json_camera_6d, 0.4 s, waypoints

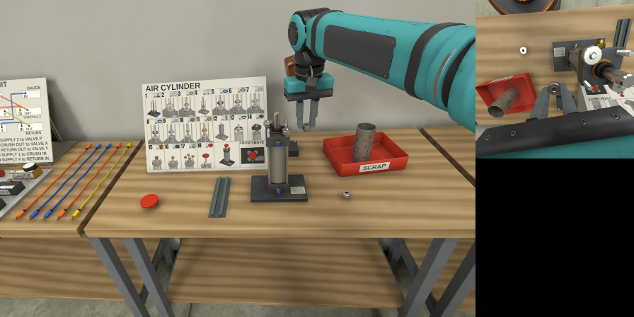R 182 -97 720, 9 83 56, -99 12 -2, 22. Base. Camera 539, -9 -83 -56
{"arm": {"position": [0.182, -0.097, 0.720], "rotation": [0.085, 0.550, -0.831, -0.992, 0.122, -0.021], "gripper": 0.022}, "base": [0.000, 0.000, 0.000]}

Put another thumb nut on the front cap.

{"arm": {"position": [0.119, -0.151, 0.676], "rotation": [0.177, 0.535, -0.826, -0.980, 0.170, -0.100], "gripper": 0.000}, "base": [0.000, 0.000, 0.000]}
